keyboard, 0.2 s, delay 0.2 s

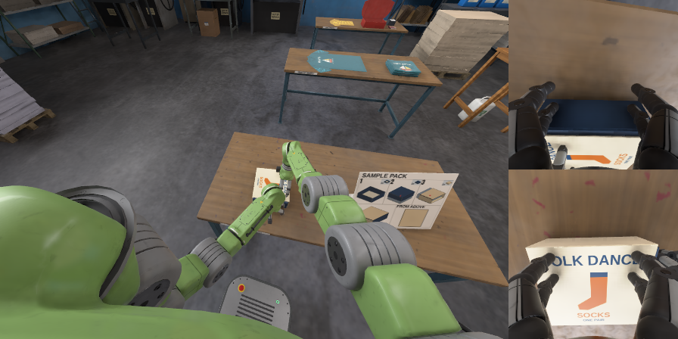R 160 772 501, 0 100 0, -13 0 -99, 112, tips 18 -64 146, 18 64 147, -18 64 147, -18 -65 147. L 79 822 379, 3 97 23, -99 0 13, 112, tips 18 64 146, 18 -64 146, -18 -64 147, -18 64 147. Base. Camera 853, 0 79 61, 100 0 0

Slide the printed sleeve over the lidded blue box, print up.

R> x3 L> d1 r1 w3 x1 ring 0 0 -1
